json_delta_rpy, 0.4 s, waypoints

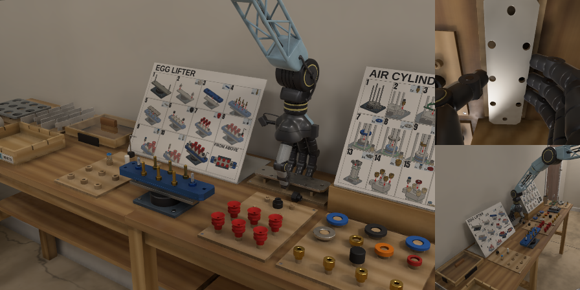R 850 -240 822, 0 0 -100, 100 -5 0, 55, tips 0 -40 176, 30 38 178, 0 38 178, -30 38 178. Base. Camera -279 -722 1381, 79 50 -36, 53 -85 -1

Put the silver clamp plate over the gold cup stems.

{"arm": {"position": {"x": -72.7, "y": 10.1, "z": 100.8}, "grip": 0.26, "thumb": {"thumb_x": 0.0, "thumb_y": 14.5, "thumb_z": -2.9}, "index": {"index_x": 0.0, "index_y": -7.9, "index_z": -1.2}, "middle": {"middle_x": 0.0, "middle_y": -7.9, "middle_z": -1.2}, "ring": {"ring_x": 0.0, "ring_y": -7.6, "ring_z": -1.1}}}
